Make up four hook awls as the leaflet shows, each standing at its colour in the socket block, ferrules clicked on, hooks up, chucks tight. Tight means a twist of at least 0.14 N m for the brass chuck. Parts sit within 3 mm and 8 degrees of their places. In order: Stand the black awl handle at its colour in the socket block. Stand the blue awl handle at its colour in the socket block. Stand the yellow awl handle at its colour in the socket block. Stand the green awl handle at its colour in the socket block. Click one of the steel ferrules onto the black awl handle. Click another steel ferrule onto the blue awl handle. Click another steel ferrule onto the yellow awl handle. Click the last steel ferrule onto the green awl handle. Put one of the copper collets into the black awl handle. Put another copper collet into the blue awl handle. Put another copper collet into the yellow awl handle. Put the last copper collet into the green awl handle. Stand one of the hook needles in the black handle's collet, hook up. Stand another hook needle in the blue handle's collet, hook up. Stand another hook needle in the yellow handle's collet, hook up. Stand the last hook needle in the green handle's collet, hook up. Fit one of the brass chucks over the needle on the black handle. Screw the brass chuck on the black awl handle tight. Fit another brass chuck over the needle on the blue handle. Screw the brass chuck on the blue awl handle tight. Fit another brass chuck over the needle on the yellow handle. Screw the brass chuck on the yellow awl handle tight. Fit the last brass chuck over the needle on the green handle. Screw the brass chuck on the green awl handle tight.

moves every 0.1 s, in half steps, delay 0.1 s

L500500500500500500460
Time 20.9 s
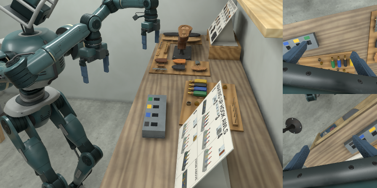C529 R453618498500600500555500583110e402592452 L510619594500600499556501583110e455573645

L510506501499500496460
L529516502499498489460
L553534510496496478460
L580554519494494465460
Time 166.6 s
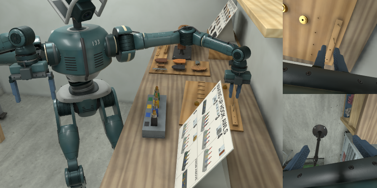C529 R408618452505599486599496510110e336588475 L609664532498600500599502483020e556604586

L506514495
hold
hold
L500500500
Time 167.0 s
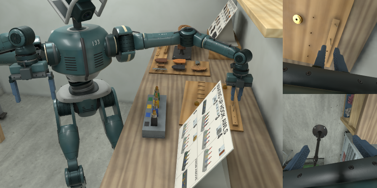C529 R408618452505599486599496510110e336588475 L610667531499600500599501483020e556604583

L502502501
L502514501
L502528501
L501546502
L499558502
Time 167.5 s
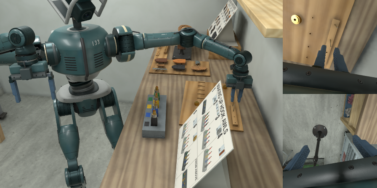C529 R408618452505599486599496510110e336588475 L610669531499600500599501483020e557605583

L498552499
L499536498
L500516500
hold
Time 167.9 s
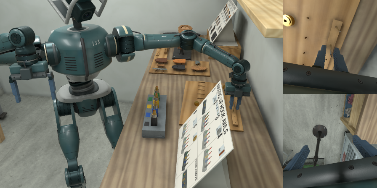C529 R408618452505599486599496510110e336588475 L610680531500600500599501483020e557608581

hold
L500500500500500500480
hold
hold
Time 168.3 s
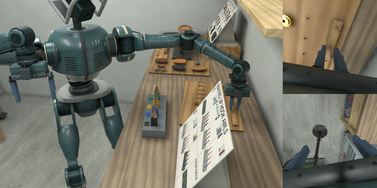C529 R408618452505599486599496510110e336588475 L610680531500600500599500483019e557608581

hold
hold
hold
hold
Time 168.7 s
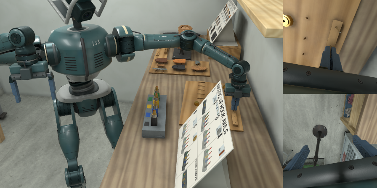C529 R408618452505599486599496510110e336588475 L610680531500600500599500483003e557608581

hold
L500494500
L500488500
L500474500
L499464502
L499458502
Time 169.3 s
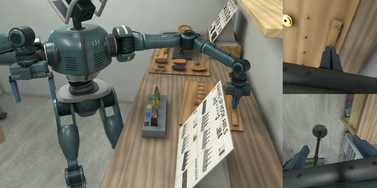C529 R408618452505599486599496510110e336588475 L610678531500600500599501483003e557607582

L500456500
L499456498
L491458495500498500500
L468462488500496500500
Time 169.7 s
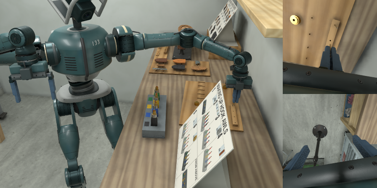C529 R408618452505599486599496510110e336588475 L610668531500600500599501483003e557605583

L444468479500492500500
L418476467500490500500
L407482462499488502500
L422488469499490502500
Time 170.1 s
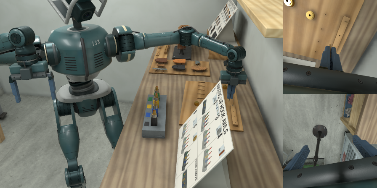C529 R408618453505599486599496510110e336588475 L599662527500600500599500488003e556605589

L446492478499492502500
L472498490
hold
L498502499
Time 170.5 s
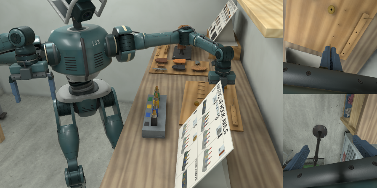C529 R408618452505599486599496510110e336588475 L587660523500600500600500494003e556606591

hold
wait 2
B497502505
B489507519
B480513536
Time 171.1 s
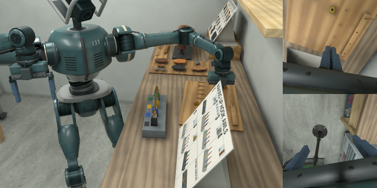C529 R408618453505599487599496510110e336588475 L587660523499600500600500494003e556606592

B474516545
B476515541
B486510524
B493506514
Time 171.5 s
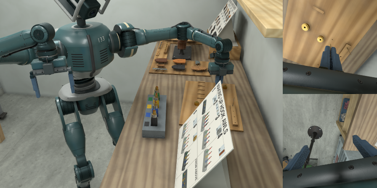C529 R424618463506599487598497521110e350588477 L594660554499600499600501506003e555606618

B491508520
L500500500502500501500 B483515536
B478519545
B480518541
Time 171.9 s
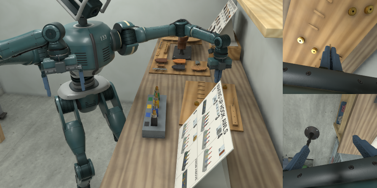C529 R433619468507599488596496528110e358588478 L596660570500600500599500512003e554605632

B488510523
hold
hold
hold
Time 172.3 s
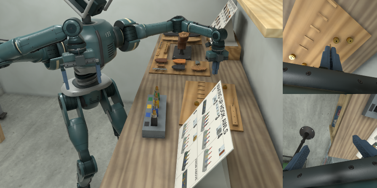C529 R444618478508599488594497535110e368588481 L598660592499600499598501520003e551606650

hold
hold
hold
L484498489500498500500
